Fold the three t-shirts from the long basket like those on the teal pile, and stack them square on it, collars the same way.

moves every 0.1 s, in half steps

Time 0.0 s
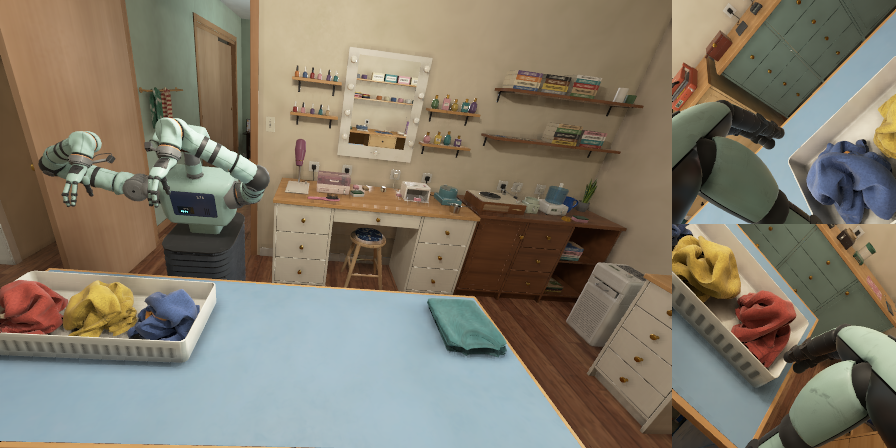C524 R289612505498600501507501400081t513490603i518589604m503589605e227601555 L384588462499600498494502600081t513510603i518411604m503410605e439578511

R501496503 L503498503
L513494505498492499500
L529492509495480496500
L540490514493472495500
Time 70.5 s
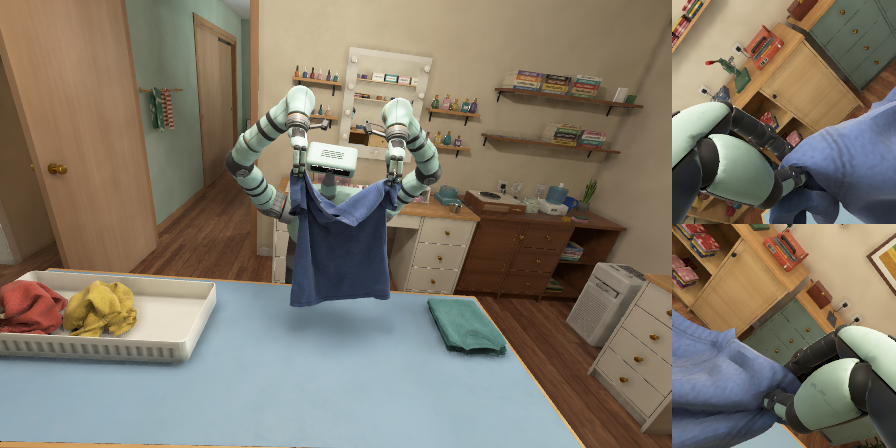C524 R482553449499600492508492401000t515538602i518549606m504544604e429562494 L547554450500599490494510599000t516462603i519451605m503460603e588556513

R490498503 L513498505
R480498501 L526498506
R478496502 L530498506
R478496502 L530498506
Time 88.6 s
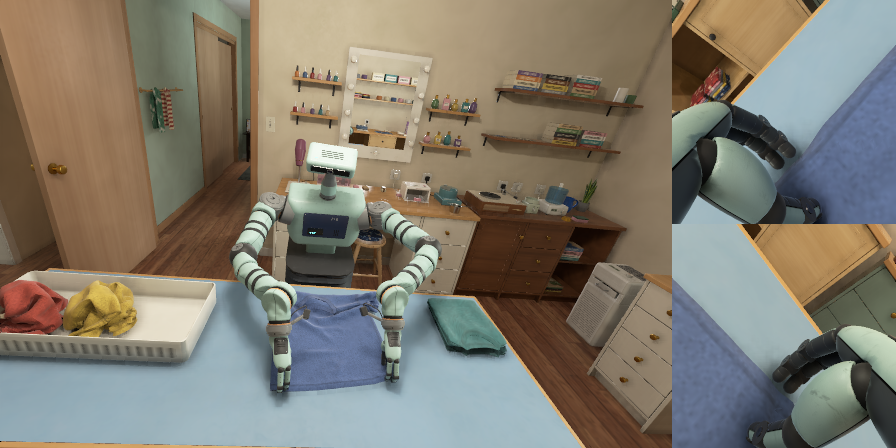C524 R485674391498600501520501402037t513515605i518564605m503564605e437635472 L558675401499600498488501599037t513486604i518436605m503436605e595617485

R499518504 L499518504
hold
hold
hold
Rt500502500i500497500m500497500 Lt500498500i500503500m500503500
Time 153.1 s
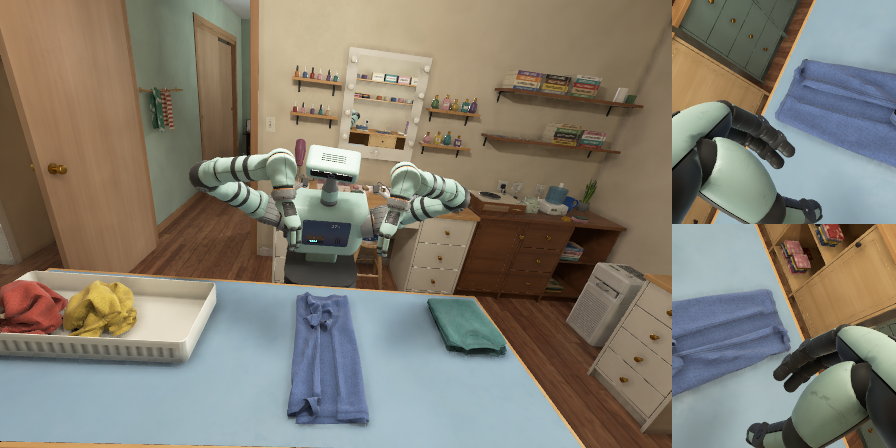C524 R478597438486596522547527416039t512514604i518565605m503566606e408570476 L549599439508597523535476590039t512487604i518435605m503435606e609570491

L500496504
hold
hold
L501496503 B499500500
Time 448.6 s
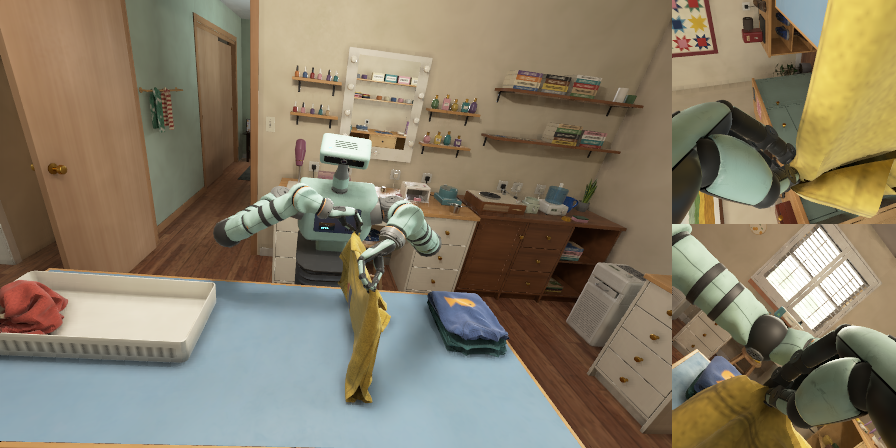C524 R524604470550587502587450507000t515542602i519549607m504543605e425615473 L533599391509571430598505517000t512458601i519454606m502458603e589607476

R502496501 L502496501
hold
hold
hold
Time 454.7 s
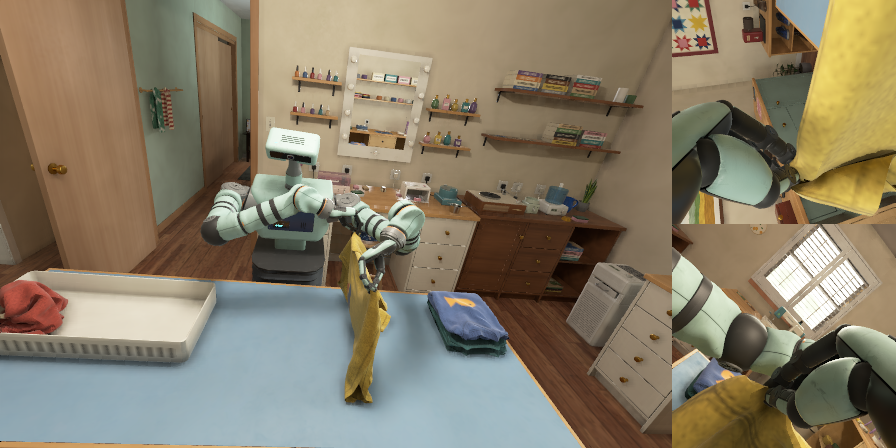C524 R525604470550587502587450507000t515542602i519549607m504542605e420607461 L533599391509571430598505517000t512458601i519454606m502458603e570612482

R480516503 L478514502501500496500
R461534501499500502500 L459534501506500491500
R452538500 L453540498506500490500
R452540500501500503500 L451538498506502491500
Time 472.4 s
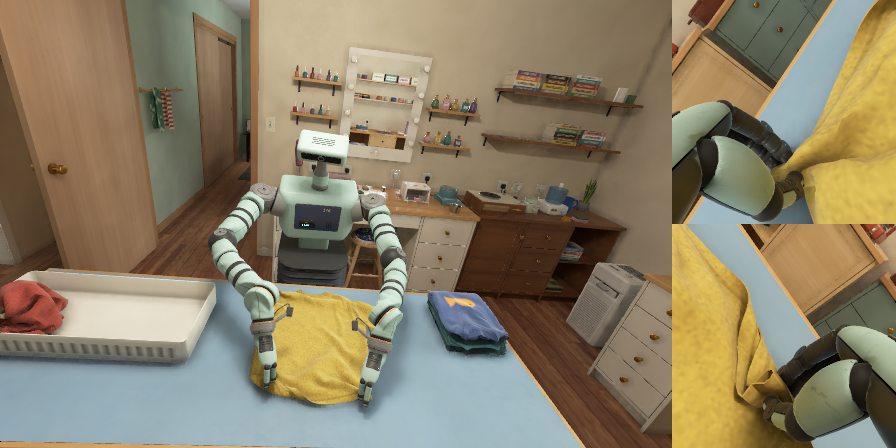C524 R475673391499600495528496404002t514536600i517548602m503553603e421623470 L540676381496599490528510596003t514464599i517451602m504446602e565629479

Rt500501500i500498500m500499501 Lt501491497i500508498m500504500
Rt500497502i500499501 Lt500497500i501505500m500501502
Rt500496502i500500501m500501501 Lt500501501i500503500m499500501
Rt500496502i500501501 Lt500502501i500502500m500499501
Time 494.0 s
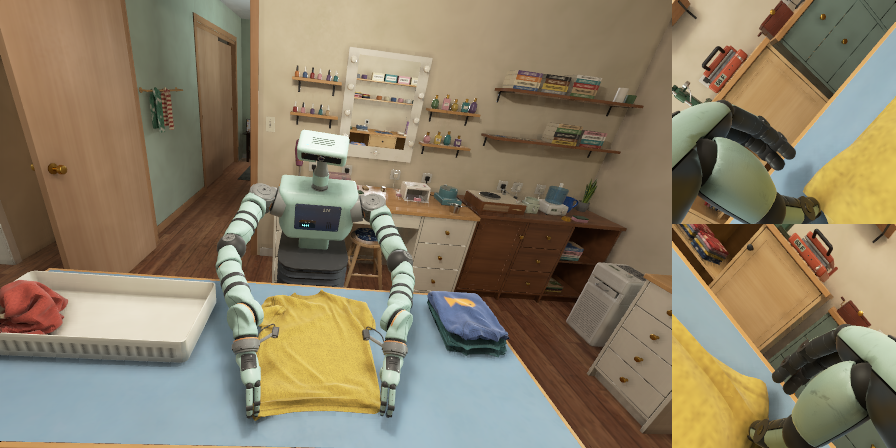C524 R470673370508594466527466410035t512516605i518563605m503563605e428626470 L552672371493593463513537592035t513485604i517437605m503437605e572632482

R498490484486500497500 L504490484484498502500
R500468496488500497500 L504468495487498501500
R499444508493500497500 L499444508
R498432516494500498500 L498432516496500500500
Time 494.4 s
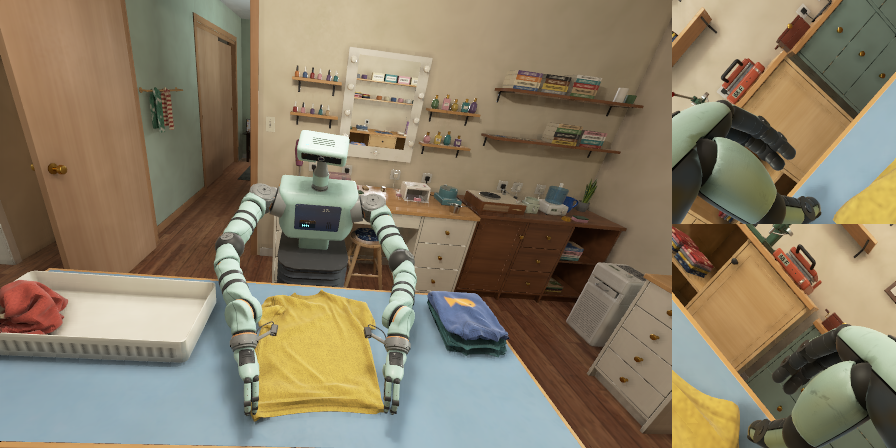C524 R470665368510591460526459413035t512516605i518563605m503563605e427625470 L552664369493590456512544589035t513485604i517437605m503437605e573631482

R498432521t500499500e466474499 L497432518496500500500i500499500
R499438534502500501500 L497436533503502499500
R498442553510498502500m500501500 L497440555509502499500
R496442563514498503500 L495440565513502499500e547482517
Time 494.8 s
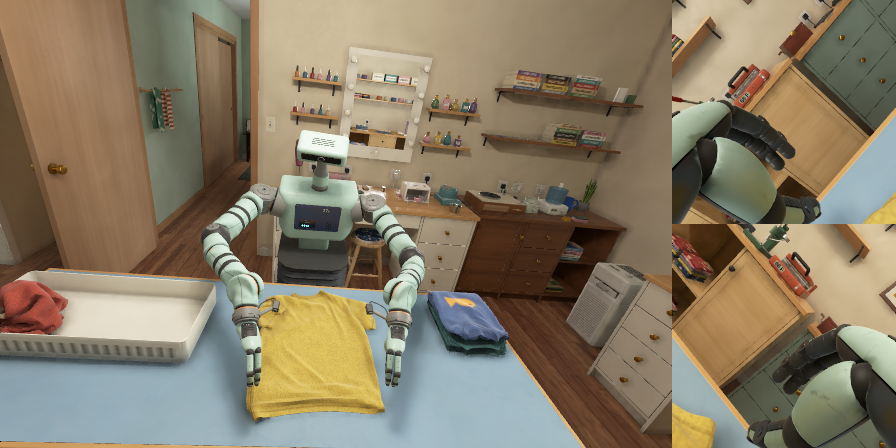C524 R470652376509592463527462412036t512515605i518563605m503564605e416619471 L552650378493591459513542590036t513485604i517436605m503437605e583630485

R495440565514498503500i500501500 L495442565514502497500t500501500m500499500
R495440565514498503500 L493442564514502497500
R496442563516498504500t500499500 L493442564515502500500i500499500
R496442563516498504500 L494442562515502500500
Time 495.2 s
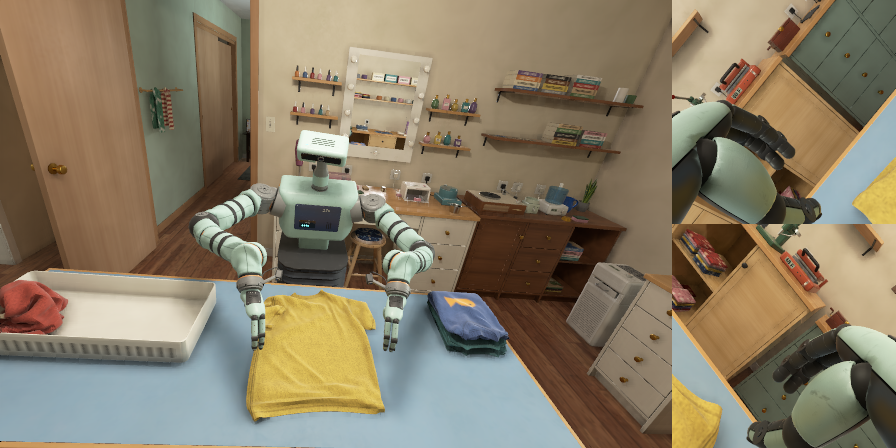C524 R469639390507596472528471409037t512515605i518564605m503564605e406611473 L551638392495595468515533593037t512486604i517436605m503436605e592624488

R496440563516498504500m500501500e478454511 L494442562516502498500
R493440564516498504500 L493440564516502498500
R495440565516498504500t501499500i500501500 L493442564516502498500t500501500m500499500
R496440563515498506500 L492442562516502498500
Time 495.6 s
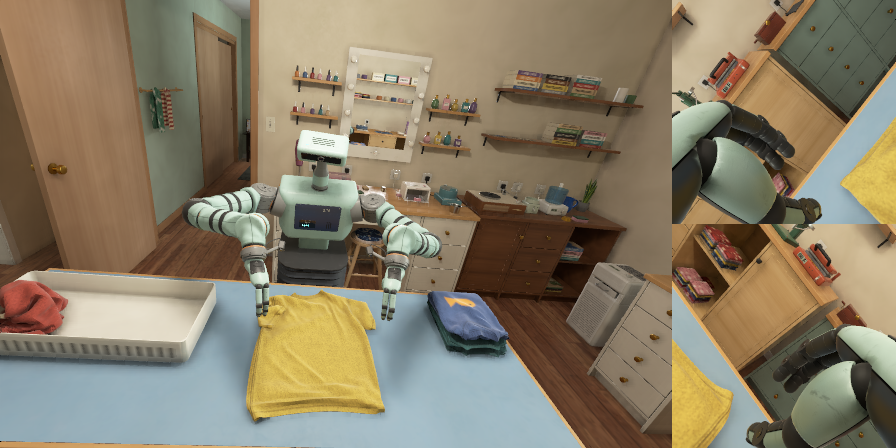C524 R467626405504598481530481407038t513514605i518565605m503565605e400601477 L549626406496597478516522596038t512486604i517435605m503435606e597616490

R497440561515498506500 L493442560516502498500i500499500
R497440561516498504500 L494440562516500498500
R497442561516498504500 L493440564515500500500
R497448566516498504500 L495446567515502500500
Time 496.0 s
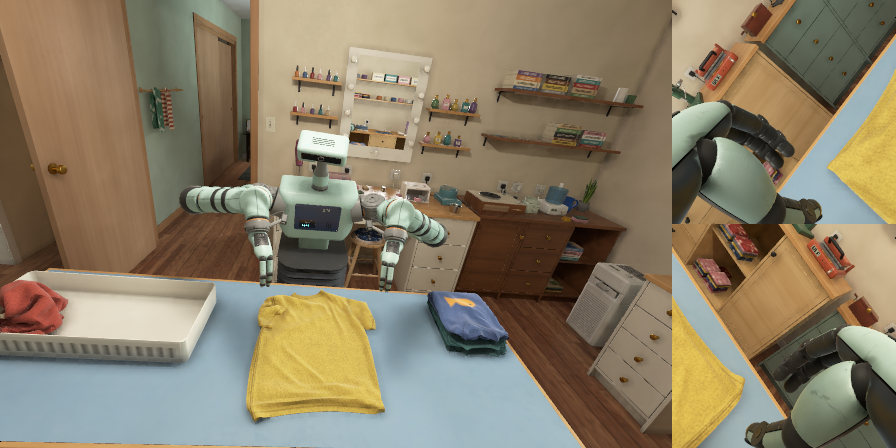C524 R466614418501600491532492405039t513514605i518565605m503565606e397592480 L548614420497599488517512598039t512487604i517435605m503435606e600606492

R498454570516498504500 L495454571516502498500
R495458571516498504500 L492458572517502496500
R495460571516498504500 L493458571516502498500
R495458571515498506500 L493458571518502499500
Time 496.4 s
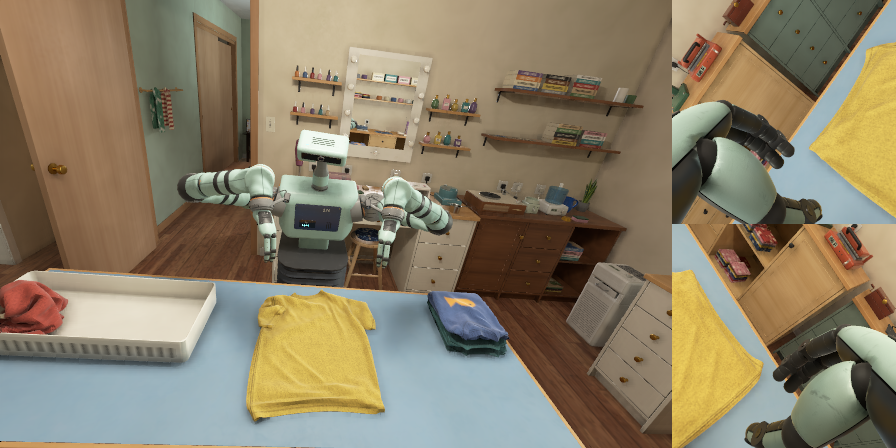C524 R465605434498600502533502406039t513514605i518565605m503565606e395584484 L547605436499600499518501598039t512487604i517434605m503435606e603595496

R497456572515498506500 L493460571518502499500
R497458572517498505500 L491460570516502498500
R497458572517498505500 L493460571516502498500
R495458571516498504500 L493458571516502498500
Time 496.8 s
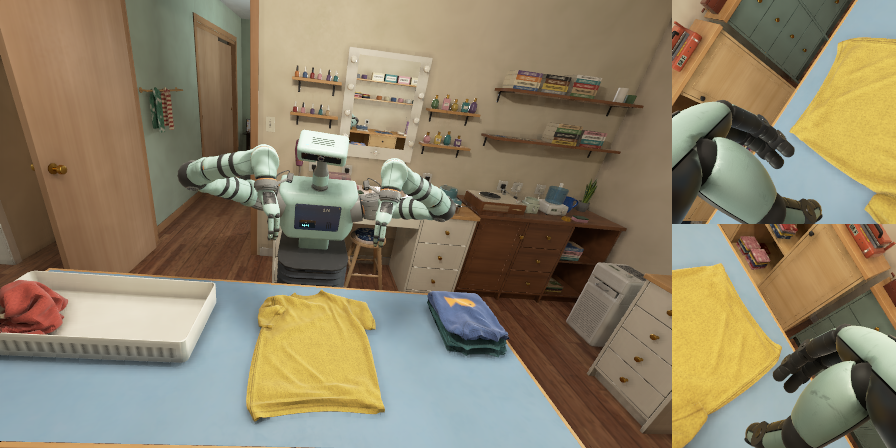C524 R464596450494599512533514407039t513514605i518565605m503565606e393575489 L546597452501599510519490598039t512487604i517434605m503435606e604584501

R495460571516498504500 L492460572516502498500
R495460571516498504500 L492460572516502498500
R496460568515498506500 L494462569516502498500
R499474545511498504500 L495474543
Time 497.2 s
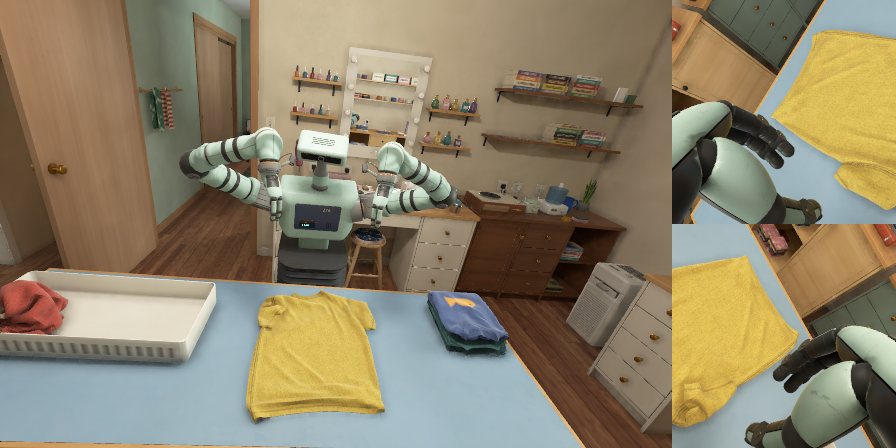C524 R463588465490597521534524409039t513514605i518565605m503565606e393567495 L545590467504598520520480596039t512487604i517434605m503435606e604574507

L498488516504500500500
R501496503
hold
hold
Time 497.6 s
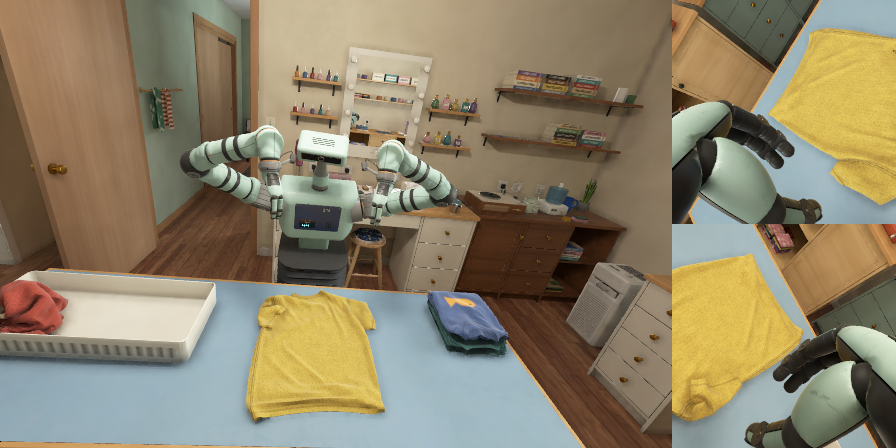C524 R463587465490597523534525409039t513514605i518565605m503565606e393566496 L544589467504598521520478596039t512487604i517434605m503435606e604573508

B508499500
B521497500
B531495500
B534494500
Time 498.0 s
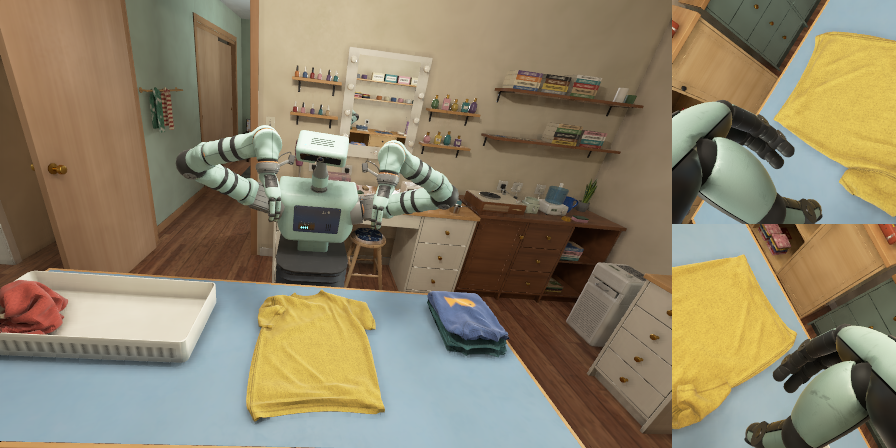C524 R462587456490597523534525409039t513514605i518565605m503565606e393567487 L544589458504598521520479596039t512487604i517434605m503435606e603573499

B527495500
hold
R500486526
hold
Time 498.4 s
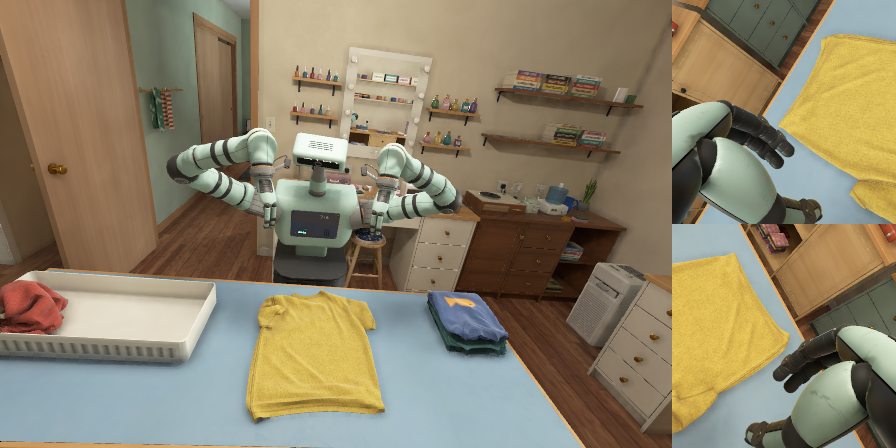C524 R461587451490597523534525409039t513514605i518565605m503565606e391566481 L543589453504598521520479596039t512487604i517434605m503435606e603572493

hold
hold
hold
hold
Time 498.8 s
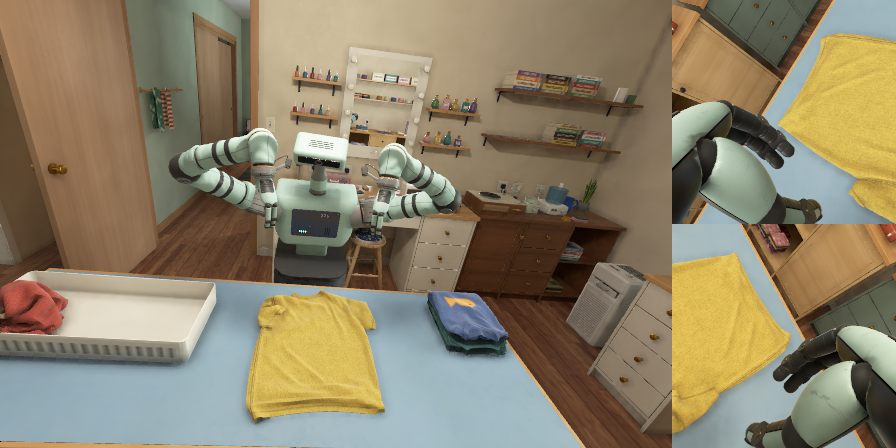C524 R461588449490597524534526410039t513514605i518565605m503565606e392567480 L543590451504598522520478595039t512487604i517434605m503435606e603573492

hold
hold
hold
R501522470494488500500i500499500 L477518497497512503500t500499500m500501499
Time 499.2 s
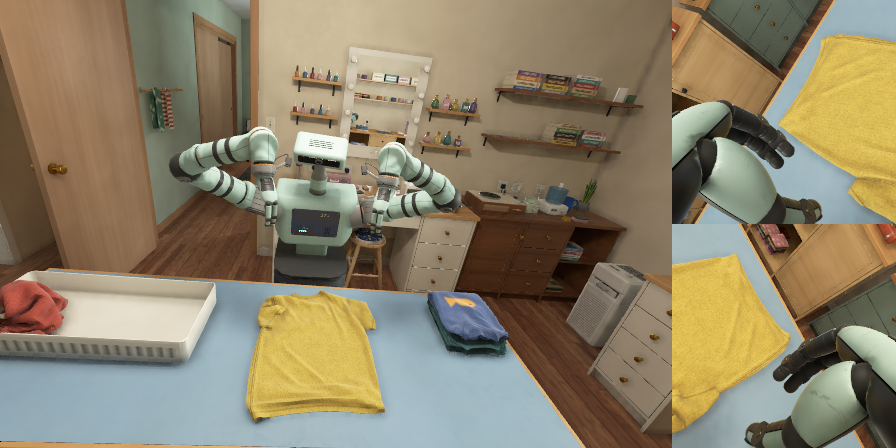C524 R461588450489597522535524410039t513514605i518565605m503565606e392566481 L542589453504598520521479595039t512487604i517434605m503435605e603573493

R501546438488474502500t500501500m500499500 L454540490494524504500i500502500
R501552429487470501500 L446548489494528504500t501495500i500503500m500502500
R502548432487472501500 L445546493493528506500t500498500i500502500
R504546437485472500500t500505499i500497499m500498499 L444542499491528505500t500495500i500503500
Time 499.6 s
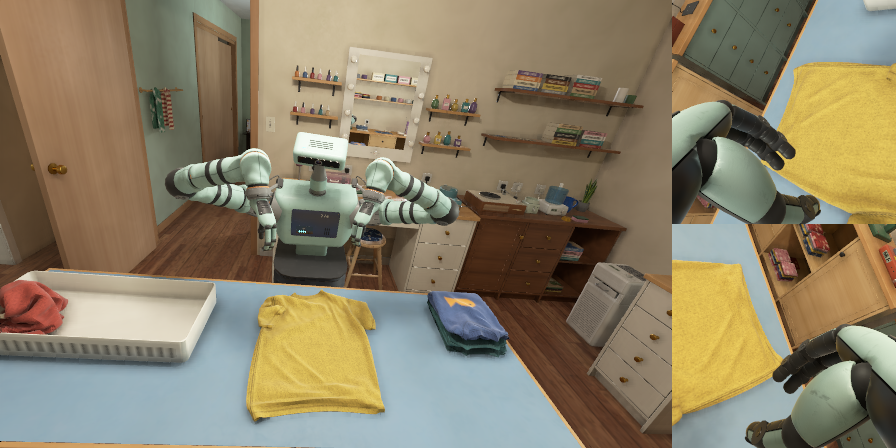C524 R461600433485598510554517418037t513514605i518564605m503564605e392577474 L530601449504599515542485589034t513484604i517437605m503437605e600581485

R503546439485470500500t500502500i500498500m500498500 L448540501491528505500t501489498i500507499m500504499
R504548437485470500500t500506499i500496499m500497499 L449542499493528508500t500498500i500501500m500501500e476560458
R504552432485472500500t500501500i500499500m500498500 L448544494493528508500t500502500
R504552431485470500500t500505500i500497500m500498500 L447546492491528505500t499505501i500498501m500500501
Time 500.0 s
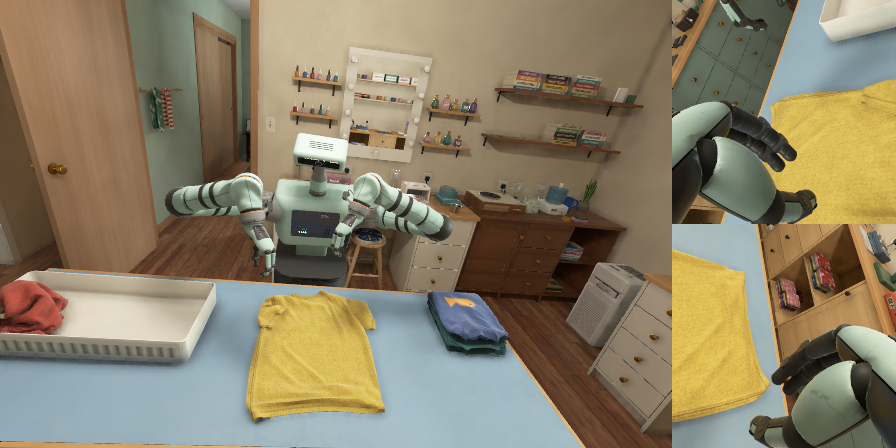C524 R461612418484599496571509431030t513519604i518561605m503561605e393590467 L518611447502600508561492579029t513480604i517439605m503438605e595592476

R503548434485470500500t500499501i500500501 L447544494491528505500m501500500
R502548436485472500500t500502500i500499500 L447544498493528506500i500501500m500501500
R500548435484472502500t500499500i500501500 L447544498493528506500e461572474
R501548434484470502500i500499500 L448544496493528506500t501495499i500503499m500502499
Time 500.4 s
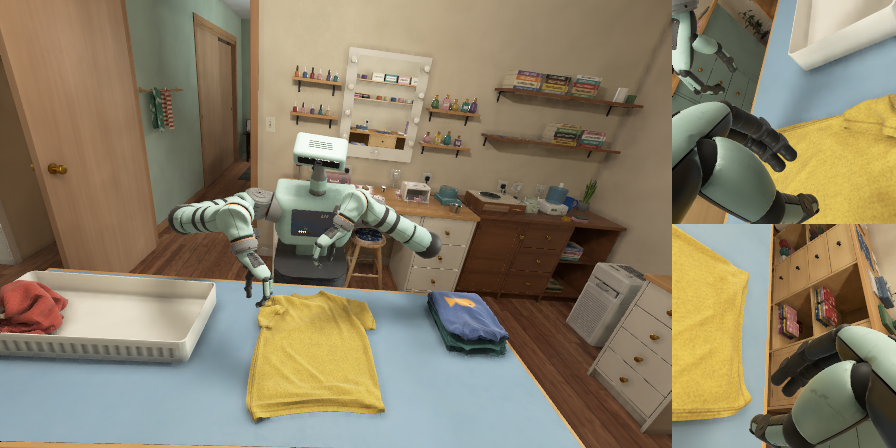C524 R461623402485597483585504448028t513520604i518560605m503560605e396602463 L504621445500600503577499564030t512482604i517440605m503439605e587606469

R503550434485470500500 L450544495493528506500t500499500i500501500m500501500
R505556446487470501500 L454548501494526504500t500495500i500503500m500501500
R506556459487470501500 L456552508497524501500t500501500i500500501
R507554466488470502500m500499500 L459552511500522500500t500501500m500501500e463564496
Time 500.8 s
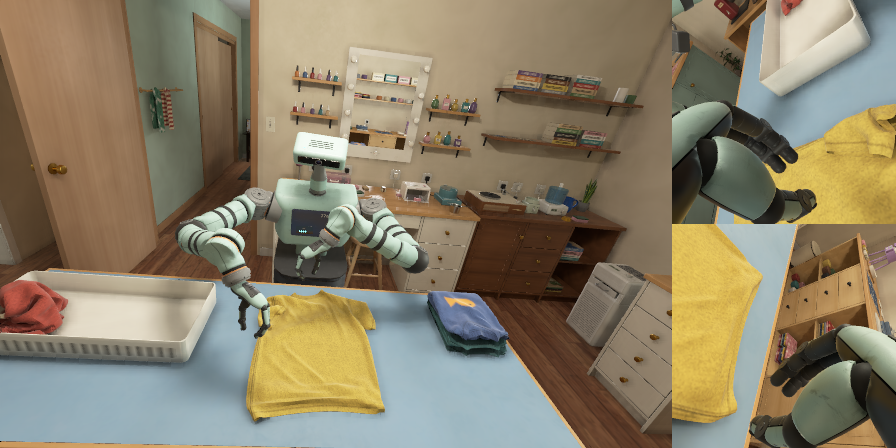C524 R462636389490595471595501469028t513519604i518559605m503560605e402612460 L493633444498600500588501547026t513479604i517441606m503440605e579619466

R507554466488470502500 L459552511499522502500i500499500
R508554464489470500500 L459552511499524502500
R509556463491470501500 L459552511500524500500
R509554463490470503500 L457552511500522500500
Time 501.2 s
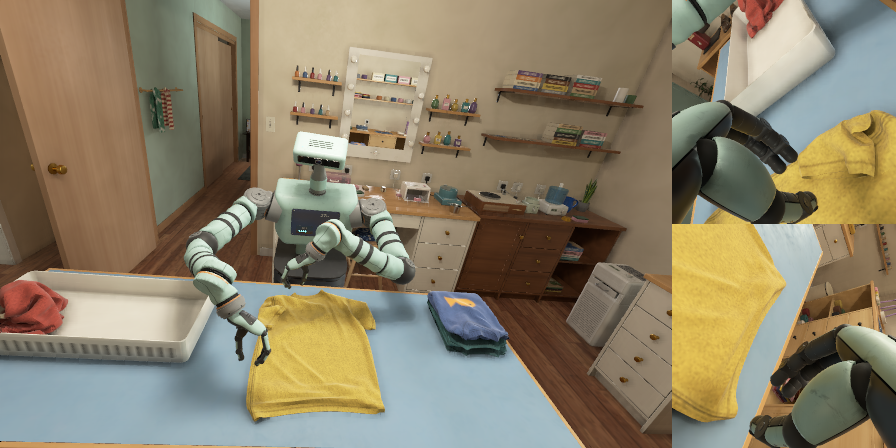C524 R463649379497593463600500492028t513519604i518559605m503559605e410620457 L483645446498600501595501530027t513481604i517441605m503441605e570631466

R508554464488470502500 L457554511499522502500
R508554464488470502500 L459552511499524502500
R506548468490472503500 L463548511498522499500
R506528485493484501500 L477528508498512499500e475530507
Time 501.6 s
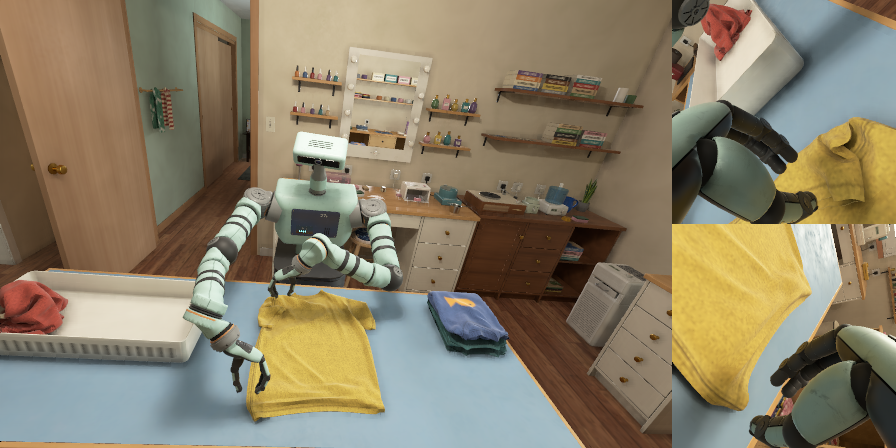C524 R465661370506590457599500514028t513519604i518559605m503559605e427621454 L473657448499600501599501514027t513481604i517441605m503441605e562640468

hold
hold
hold
hold
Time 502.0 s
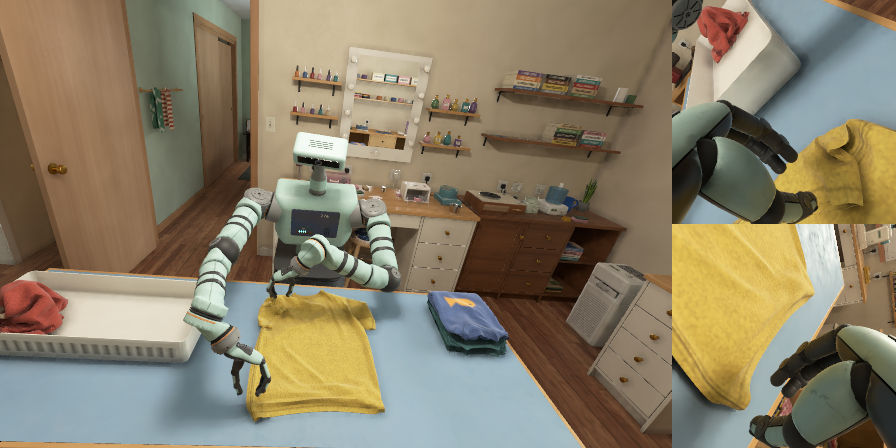C524 R465661370505590456599501514028t513519604i518559605m503559605e428621453 L473657448498600500599502514027t513481604i517441605m503441605e561642468

L502498501
L503498499
R501496509 L503498499
hold
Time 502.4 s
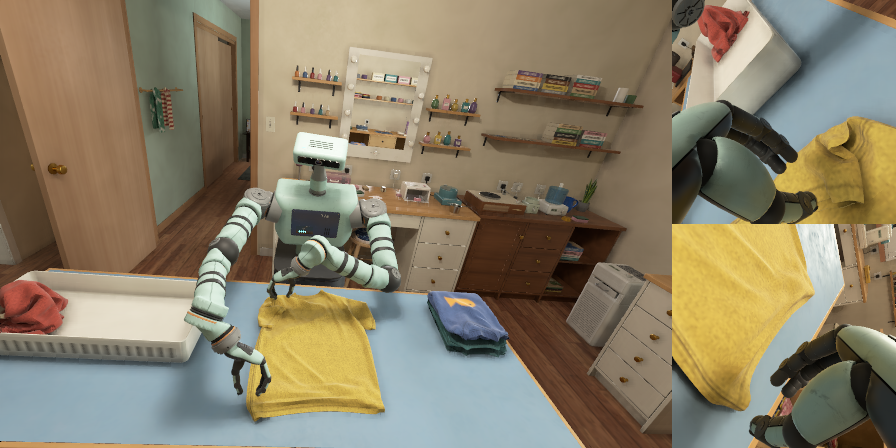C524 R465661370505590456599501514028t513519604i518559605m503559605e427621454 L473657448498600501599502514027t513481604i517441605m503441605e561642469

hold
hold
Le510484496
Le526450483
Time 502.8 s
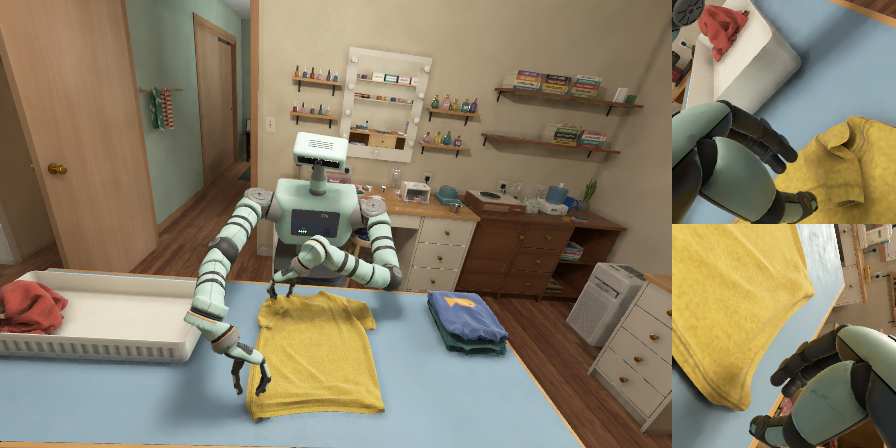C524 R465661370505590456599501514028t513519604i518559605m503559605e427621454 L473657448498600500599501514027t513481604i517441605m503441605e562640468

Le533424477
Le530416480
L501496503e523412486
Le515414489
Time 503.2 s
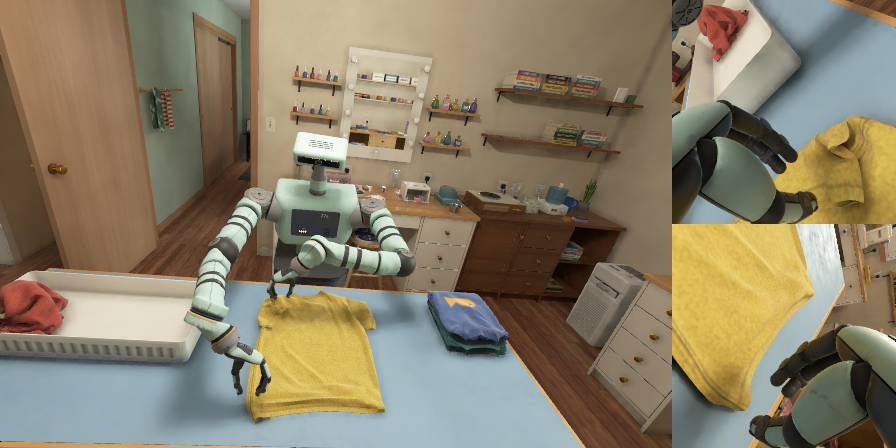C524 R465661370505590456599501514028t513519604i518559605m503559605e427621454 L473657448499600500599501514027t513481604i517441605m503441605e568622463

Le509444495
R500496506
hold
hold
hold
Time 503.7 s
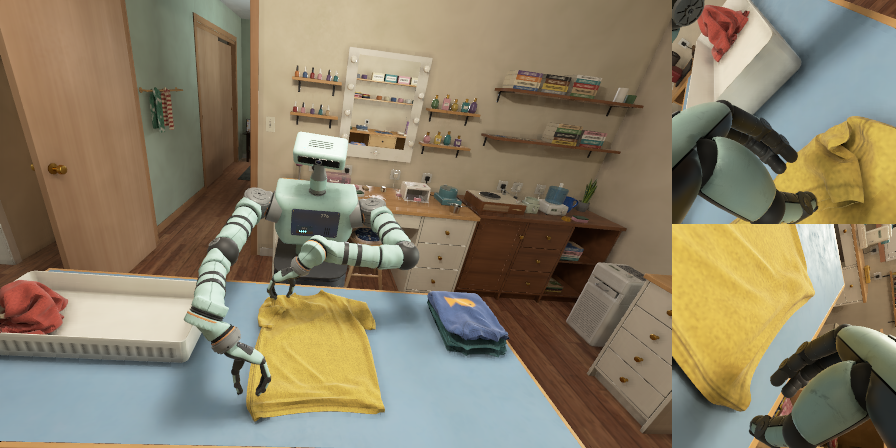C524 R465661370505590457599501514028t513519604i518559605m503559605e427621454 L473657448498600500599502514027t513481604i517441605m503441605e569614463

R506516513 L496530509
R508538518 L492560514499502502500
R506542513 L494556510
R501536507 L499540504
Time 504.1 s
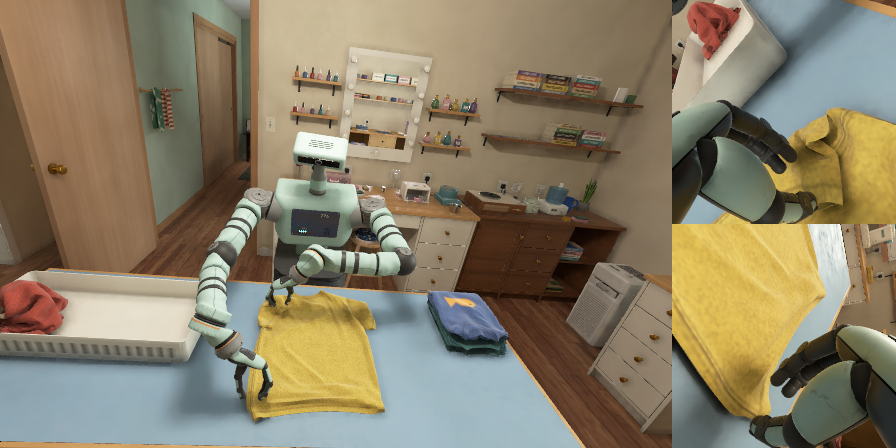C524 R466669372505590456599501514028t513519604i518559605m503559605e426626455 L472667449498600500599502513027t513481604i517441605m503441605e568621463

R500534506 L503534503
R500530506 L503530503
R500516506 L501516503
hold
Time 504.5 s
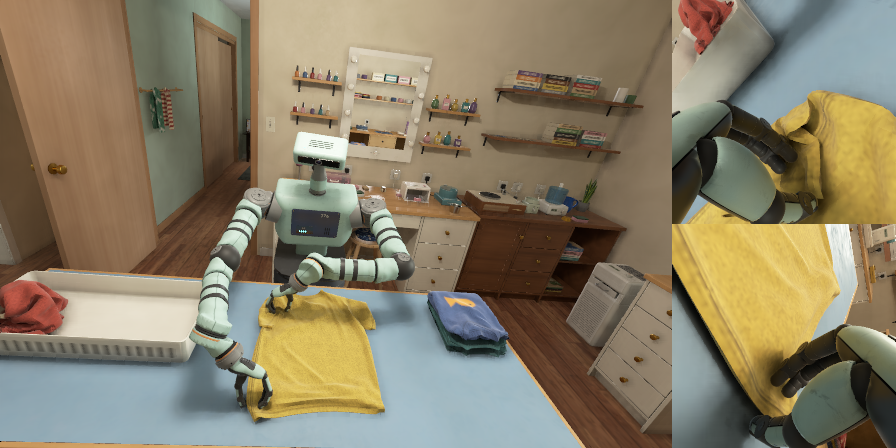C524 R466675372505590456599501514027t513519604i517559605m503559605e428629455 L472674449498600500599502513027t513481604i517441605m503441605e568626464

hold
R500498504
hold
hold
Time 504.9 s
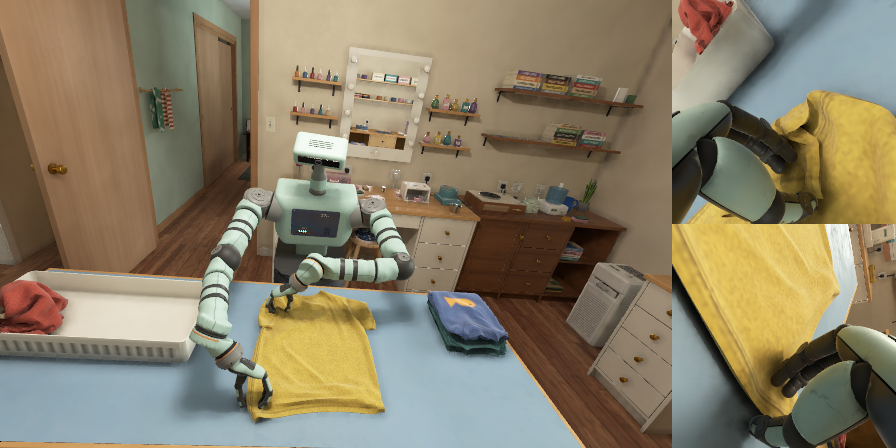C524 R466675372506590456599501514027t513519604i518559605m503559605e428628455 L472674449498600500599502513027t513481604i517441605m503441605e568626464

hold
Ri501500500
L499496502
hold
Ri501500501
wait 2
L499498502
Ri500498500
Rt500509498i500493498m500497499 Lt501485497i500510498m500505499
Rt500502500i500498499m500498500 Lt503471490i500519494m500510497
